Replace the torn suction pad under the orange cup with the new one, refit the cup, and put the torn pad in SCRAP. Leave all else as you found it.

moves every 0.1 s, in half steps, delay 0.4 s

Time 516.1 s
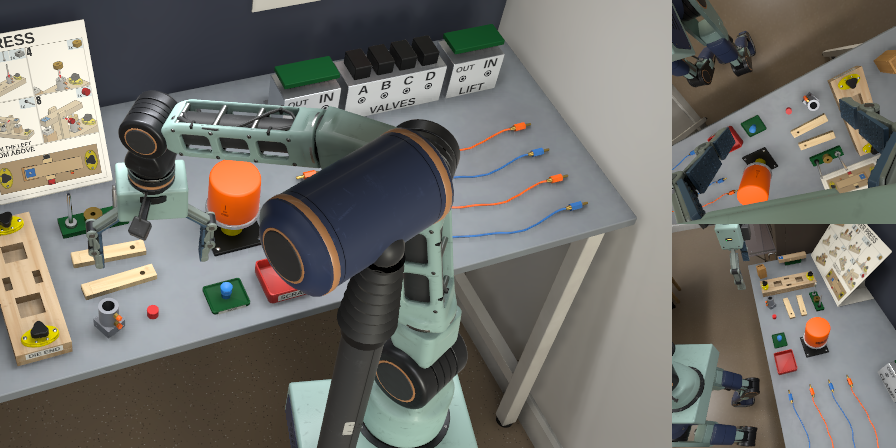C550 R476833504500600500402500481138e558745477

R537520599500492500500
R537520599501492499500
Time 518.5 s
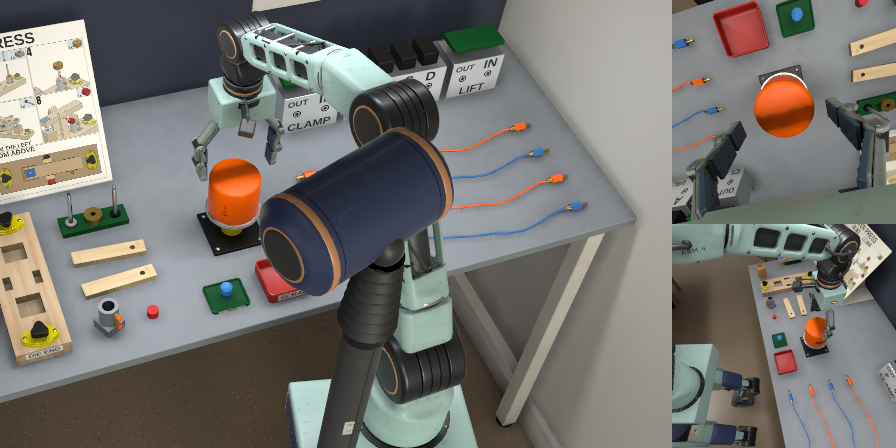C550 R503855574500600500409500459112e553755507

hold
hold
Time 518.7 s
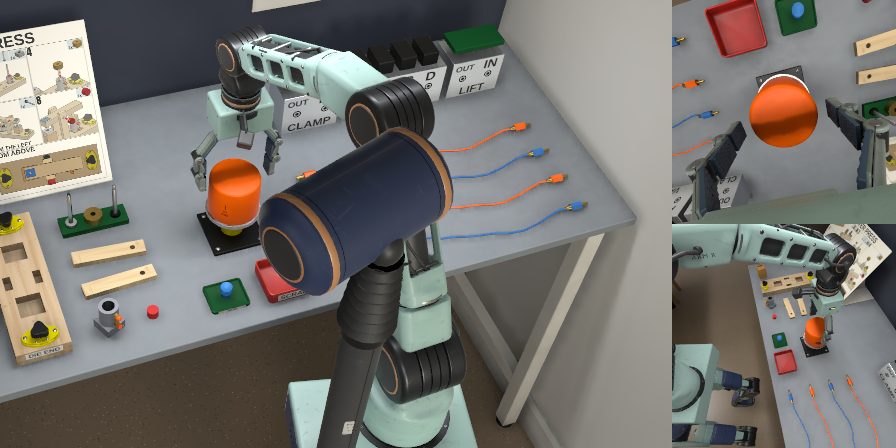C550 R503861574500600500409500459112e552756509

hold
R500500500500500500460
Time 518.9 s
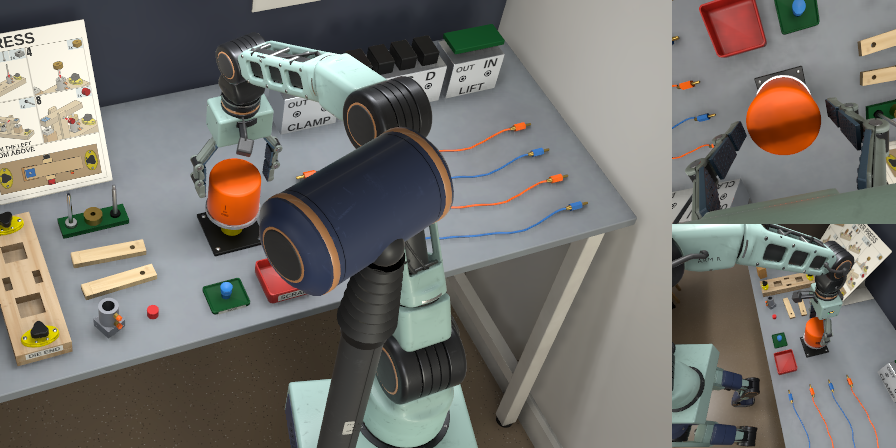C550 R503865574500600500409500459112e552757510

R500500500500500500460
R500500500500500500460
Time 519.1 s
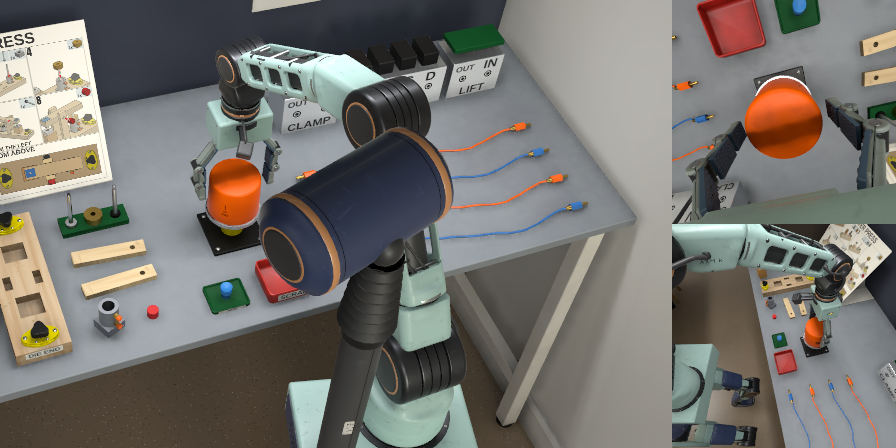C550 R503866574500600500409500459112e551757511

R500500500500500500460
R500500500500500500460
